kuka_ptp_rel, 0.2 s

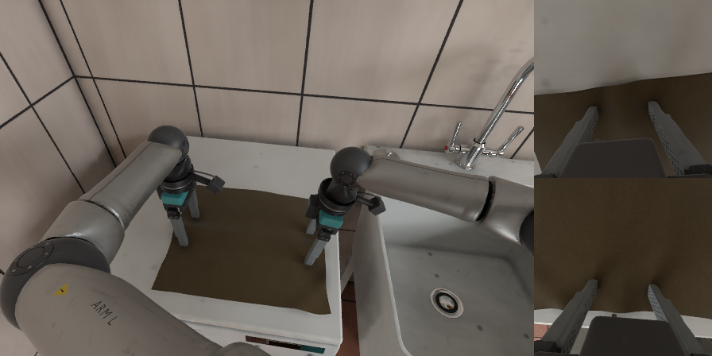R joints 73 -6 -88 65 77 -76 -19, 401 166 15, -1 18 -98, 100 0 -1, 68. L joints 50 66 -53 76 75 -86 95, 405 440 18, -1 1 -100, 100 0 -1, 68. Torso joints 259. Camera 30 215 553, 72 10 -69, 14 -99 1

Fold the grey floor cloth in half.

R: PTP_REL {A1 -0.24, A2 -0.13, A3 -0.10, A4 -0.37, A5 -0.13, A6 0.20, A7 -0.21}
L: PTP_REL {A1 -0.26, A2 -0.26, A3 -0.09, A4 -0.37, A5 -0.13, A6 0.40, A7 -0.13}
